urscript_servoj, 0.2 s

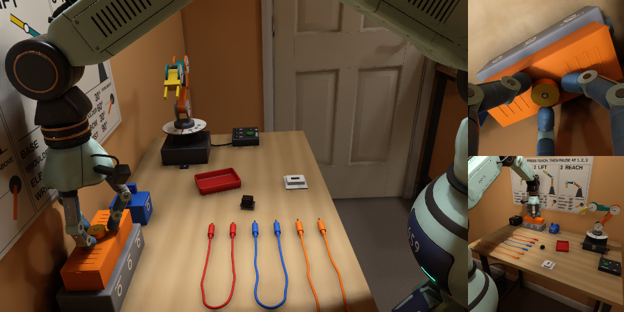R joints -5 44 66 -1 62 -25, 608 56 104, -1 0 -100, 86 51 -1, 34, tips 0 -25 146, 22 13 146, -22 13 146. Torso joints 265. Base. Camera 371 509 433, 3 -90 -43, -100 0 -6
servoj([-0.0903, 0.7681, 1.1565, -0.0148, 1.0804, -0.4343])
rq_move(194)
set_thumb([0.000, -0.025, 0.146])
set_index([0.022, 0.013, 0.146])
set_middle([-0.022, 0.013, 0.146])
set_torso([0.265])
set_base([0.000, 0.000, 0.0000])

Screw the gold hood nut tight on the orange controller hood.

servoj([-0.0904, 0.7684, 1.1560, -0.0150, 1.0807, -0.4319])
rq_move(207)
set_thumb([0.000, -0.021, 0.146])
set_index([0.019, 0.011, 0.146])
set_middle([-0.019, 0.011, 0.146])
